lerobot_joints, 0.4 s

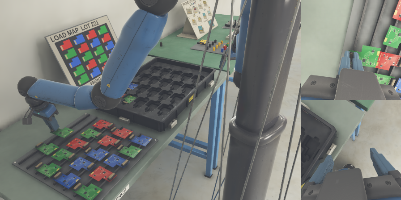R joints 51 -11 121 10 -86 -23, 341 -473 114, 39 -20 -90, -45 -89 0, 94. L joints 31 24 70 15 -95 -97, 529 423 56, 10 -24 -97, -92 -39 0, 10. Torso joints 799. Base. Camera -479 665 729, 69 -51 -51, -62 -79 -4
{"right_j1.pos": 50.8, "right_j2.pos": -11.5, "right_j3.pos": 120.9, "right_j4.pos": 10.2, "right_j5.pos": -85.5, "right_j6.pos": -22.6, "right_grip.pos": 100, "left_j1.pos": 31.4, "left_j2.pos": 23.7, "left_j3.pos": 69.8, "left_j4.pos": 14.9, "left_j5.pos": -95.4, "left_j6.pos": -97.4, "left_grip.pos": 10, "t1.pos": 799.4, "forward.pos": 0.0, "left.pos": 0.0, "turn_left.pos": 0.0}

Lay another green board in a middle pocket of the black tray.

{"right_j1.pos": 50.8, "right_j2.pos": -11.5, "right_j3.pos": 120.9, "right_j4.pos": 10.2, "right_j5.pos": -85.5, "right_j6.pos": -22.6, "right_grip.pos": 100, "left_j1.pos": 23.5, "left_j2.pos": 16.5, "left_j3.pos": 87.1, "left_j4.pos": 15.7, "left_j5.pos": -100.5, "left_j6.pos": -76.5, "left_grip.pos": 0, "t1.pos": 799.4, "forward.pos": -0.1, "left.pos": 0.0, "turn_left.pos": 0.0}
